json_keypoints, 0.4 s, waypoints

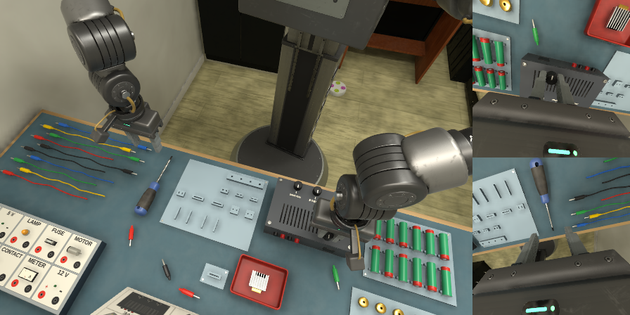R 556 -202 152, 0 0 -100, 20 -98 0, 52. L 527 284 106, 0 0 -100, 20 -98 0, 21. Base. Camera 777 200 719, -45 -28 -85, -50 86 -2
{"right": {"points": [555.4, -201.6, 272.3, 548.6, -166.1, 152.3, 562.7, -237.1, 152.4]}, "left": {"points": [526.5, 284.7, 226.4, 531.0, 264.4, 106.4, 522.6, 304.4, 106.3]}, "base": [0.0, 0.0, 0.000]}

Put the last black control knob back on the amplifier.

{"right": {"points": [555.2, -201.8, 272.5, 548.5, -166.3, 152.5, 562.6, -237.3, 152.5]}, "left": {"points": [455.6, 275.6, 223.0, 457.6, 265.4, 103.1, 453.5, 285.0, 103.0]}}
